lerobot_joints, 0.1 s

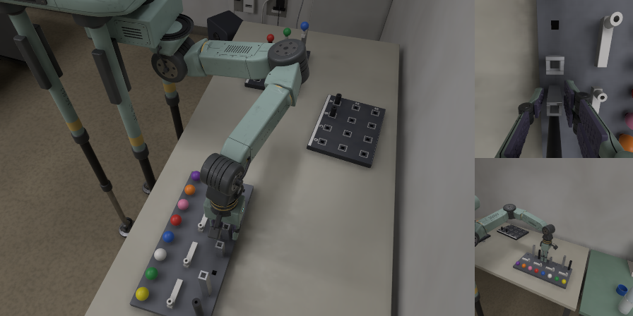R joints 4 105 93 102 76 84 -15, 510 -414 48, 0 0 -100, -100 0 0, 32. Torso joints 612. Base. Camera 667 -814 876, -19 60 -78, 96 28 -1
{"j1.pos": 3.9, "j2.pos": 104.6, "j3.pos": 92.6, "j4.pos": 102.5, "j5.pos": 76.3, "j6.pos": 84.3, "j7.pos": -15.3, "grip.pos": 27, "t1.pos": 612.4, "forward.pos": 0.0, "left.pos": 0.0, "turn_left.pos": 0.0}

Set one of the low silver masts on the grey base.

{"j1.pos": 3.9, "j2.pos": 104.6, "j3.pos": 92.6, "j4.pos": 102.5, "j5.pos": 76.3, "j6.pos": 84.4, "j7.pos": -15.3, "grip.pos": 0, "t1.pos": 612.3, "forward.pos": 0.0, "left.pos": -0.1, "turn_left.pos": 0.0}
